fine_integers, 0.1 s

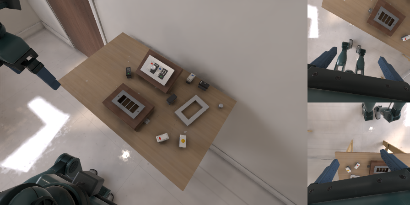R 288 -299 313, 0 0 -100, 0 100 0, 110. L 453 -17 341, 0 0 -100, 0 -100 0, 110. Base. Camera 369 -375 647, 41 16 -90, 40 -92 2
28789,-29937,31276,18,31393,-14,11000,45305,-1737,34099,31399,6,30,11000,0,0,0

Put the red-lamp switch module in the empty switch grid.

28858,-30037,31216,18,31410,6,11000,45371,-1841,34054,31414,5,1,11000,4955,-2312,-1
